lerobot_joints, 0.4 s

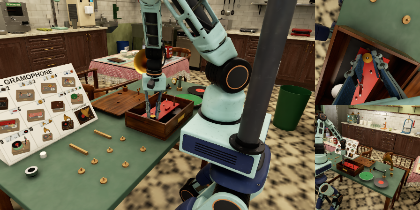R joints -47 36 -65 140 59 39 165, 335 -56 91, 0 0 -100, 77 64 1, 23. Torso joints 355. Base. Camera -115 661 530, 46 -78 -42, -85 -52 3
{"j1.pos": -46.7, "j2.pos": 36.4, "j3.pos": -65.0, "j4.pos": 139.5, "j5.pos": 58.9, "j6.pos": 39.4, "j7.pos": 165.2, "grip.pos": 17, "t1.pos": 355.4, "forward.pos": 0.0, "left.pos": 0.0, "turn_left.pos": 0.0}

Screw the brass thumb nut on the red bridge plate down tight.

{"j1.pos": -46.8, "j2.pos": 36.4, "j3.pos": -65.0, "j4.pos": 139.5, "j5.pos": 58.9, "j6.pos": 39.4, "j7.pos": 165.4, "grip.pos": 27, "t1.pos": 355.4, "forward.pos": 0.0, "left.pos": 0.1, "turn_left.pos": 0.0}
